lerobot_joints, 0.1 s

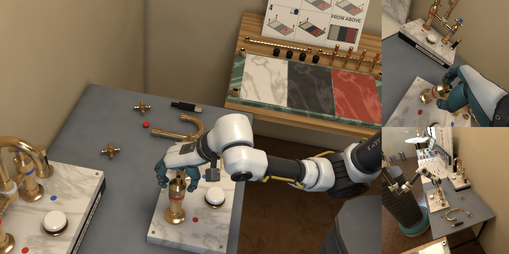R joints -3 18 121 1 -84 28, 408 -333 158, 0 -1 -100, 93 -37 0, 48, tips 15 15 124, 24 78 125, 6 78 126, -10 40 66, -21 39 59. Torso joints 449. Base. Camera 513 281 938, -14 -71 -69, -99 12 8
{"j1.pos": -3.2, "j2.pos": 18.5, "j3.pos": 121.1, "j4.pos": 1.3, "j5.pos": -84.0, "j6.pos": 28.4, "grip.pos": 50, "thumb_x.pos": 14.7, "thumb_y.pos": 15.2, "thumb_z.pos": 124.4, "index_x.pos": 23.9, "index_y.pos": 77.7, "index_z.pos": 125.4, "middle_x.pos": 5.8, "middle_y.pos": 78.2, "middle_z.pos": 125.6, "ring_x.pos": -9.8, "ring_y.pos": 40.3, "ring_z.pos": 66.2, "little_x.pos": -21.4, "little_y.pos": 39.3, "little_z.pos": 59.4, "t1.pos": 449.0, "forward.pos": 0.0, "left.pos": 0.0, "turn_left.pos": 0.0}

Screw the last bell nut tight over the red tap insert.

{"j1.pos": -7.8, "j2.pos": 35.7, "j3.pos": 122.5, "j4.pos": 28.4, "j5.pos": -72.4, "j6.pos": 14.4, "grip.pos": 50, "thumb_x.pos": 14.7, "thumb_y.pos": 15.1, "thumb_z.pos": 124.4, "index_x.pos": 23.9, "index_y.pos": 77.9, "index_z.pos": 125.5, "middle_x.pos": 5.8, "middle_y.pos": 78.3, "middle_z.pos": 125.6, "ring_x.pos": -9.9, "ring_y.pos": 40.4, "ring_z.pos": 66.4, "little_x.pos": -21.3, "little_y.pos": 39.4, "little_z.pos": 59.4, "t1.pos": 449.1, "forward.pos": 0.0, "left.pos": 0.2, "turn_left.pos": 0.0}
